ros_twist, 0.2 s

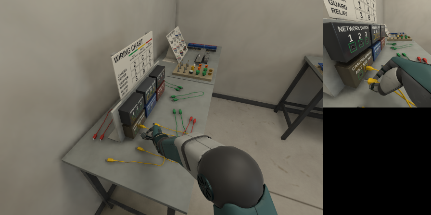R 292 656 65, -29 64 -71, 91 42 0, 3, tips 16 34 124, 16 59 125, 6 45 63. Base. Head 46 41. Camera -1 233 710, 53 54 -66, 72 -70 0

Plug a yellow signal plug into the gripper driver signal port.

twist: {linear: {x: 0.042, y: 0.010, z: 0.049}, angular: {x: 0.00, y: 0.00, z: 0.00}}
gripper: {position: 0.000}
thumb: {thumb_x: 0.000, thumb_y: 0.000, thumb_z: 0.000}
index: {index_x: 0.000, index_y: 0.000, index_z: 0.000}
middle: {middle_x: 0.000, middle_y: 0.000, middle_z: 0.000}
cmd_vel: {linear: {x: 0.000, y: 0.000}, angular: {z: 0.00}}
head: {pan: 0.00, tilt: 0.00}
